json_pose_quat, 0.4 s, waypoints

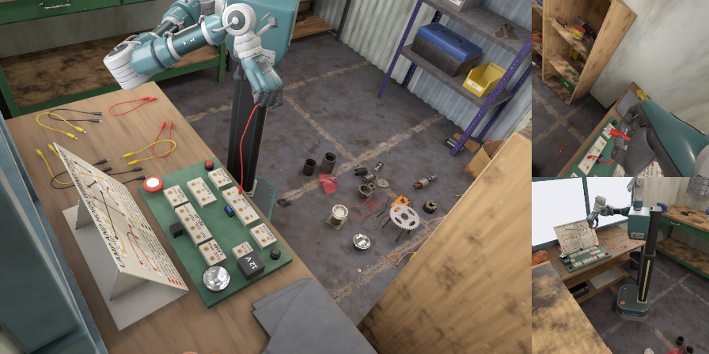R 386 104 1152, 0 0 -100, 54 84 0, 1, tips 18 35 107, 19 56 108, 6 46 62, -10 43 56, -22 42 50. Base. Camera 1211 182 1791, -67 -3 -74, -19 97 14
{"arm": {"position": [0.386, 0.104, 1.152], "rotation": [0.002, -0.284, -0.959, 0.001], "gripper": 0.001, "thumb": [0.018, 0.035, 0.107], "index": [0.019, 0.056, 0.108], "middle": [0.006, 0.046, 0.062], "ring": [-0.010, 0.043, 0.056], "little": [-0.022, 0.042, 0.050]}, "base": [0.000, 0.000, 0.000]}

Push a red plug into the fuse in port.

{"arm": {"position": [0.386, 0.104, 1.150], "gripper": 0.000, "thumb": [0.019, 0.043, 0.103], "index": [0.021, 0.048, 0.104], "little": [-0.021, 0.042, 0.051]}}
